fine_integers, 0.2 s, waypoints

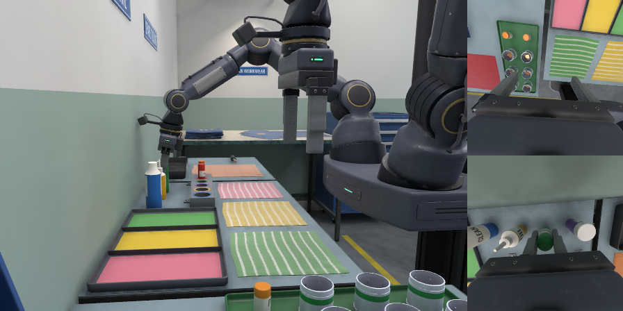R 644 -237 66, 21 0 -98, 0 -100 0, 27. L 387 339 233, 0 0 -100, 0 -100 0, 110. Base. Camera 539 829 291, -11 -98 -16, -99 11 0
64406,-23729,6636,-31233,-69,-3266,2722,38652,33892,23316,-31411,0,32,11000,0,0,0

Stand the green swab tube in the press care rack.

64410,-23707,7448,-31235,-72,-3267,2355,38654,33900,23314,-31409,0,15,11000,6,6,1
